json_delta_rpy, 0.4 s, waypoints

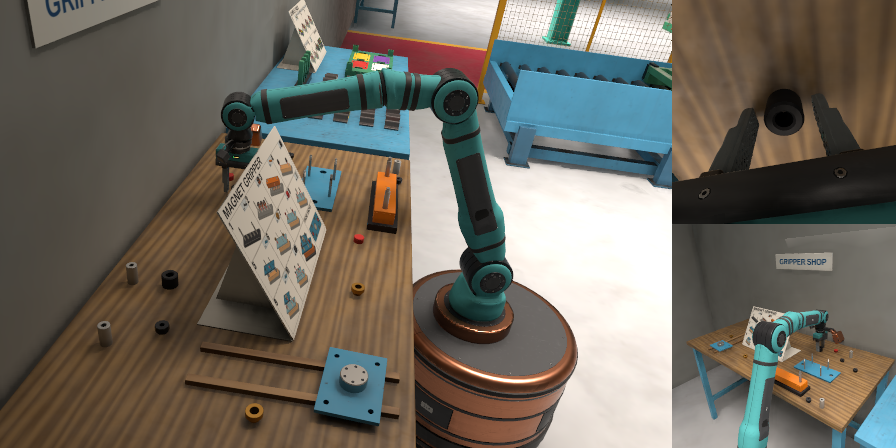R 842 26 23, 0 0 -100, 99 -13 0, 52. Base. Camera 700 1367 745, -9 -85 -52, -99 4 11

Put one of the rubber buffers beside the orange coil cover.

{"arm": {"position": {"x": 0.0, "y": 0.3, "z": -4.6}, "rotation": {"roll": 0.0, "pitch": -0.1, "yaw": 0.0}, "grip": 0.11}, "base": {"forward": 0.2, "left": 0.0, "turn_left": 0.0}}
